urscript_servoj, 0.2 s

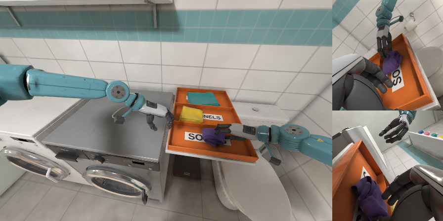R joints 79 65 -90 98 -27 29 76, 534 -199 45, 40 39 -83, 12 88 47, 33, tips 15 23 124, 21 72 125, 4 71 125. L joints 120 44 -119 110 121 -27 -29, 478 76 116, 4 -17 -98, -26 95 -17, 42, tips 15 -18 125, 21 -75 125, 4 -75 125. Torso joints 257. Base. Head 9 40. Camera 172 13 471, 76 11 -65, 15 -99 0
servoj([1.3852, 1.1270, -1.5780, 1.7103, -0.4702, 0.5013, 1.3234]) # right
rq_move(166) # right
set_thumb([0.015, 0.023, 0.124]) # right
set_index([0.021, 0.072, 0.125]) # right
set_middle([0.004, 0.071, 0.125]) # right
servoj([2.0945, 0.7666, -2.0742, 1.9278, 2.1126, -0.4763, -0.5070]) # left
rq_move(143) # left
set_thumb([0.015, -0.018, 0.125]) # left
set_index([0.021, -0.075, 0.125]) # left
set_middle([0.004, -0.075, 0.125]) # left
set_torso([0.257])
set_base([0.000, 0.000, 0.0000])
set_head([0.1490, 0.7013])

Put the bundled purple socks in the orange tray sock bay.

rq_move(170) # right
set_thumb([0.015, 0.024, 0.124]) # right
set_index([0.021, 0.070, 0.126]) # right
set_middle([0.004, 0.070, 0.125]) # right
set_thumb([0.015, -0.018, 0.124]) # left
set_index([0.021, -0.076, 0.126]) # left
set_middle([0.004, -0.076, 0.125]) # left
set_base([0.000, 0.000, 0.0004])
set_head([0.1478, 0.7013])
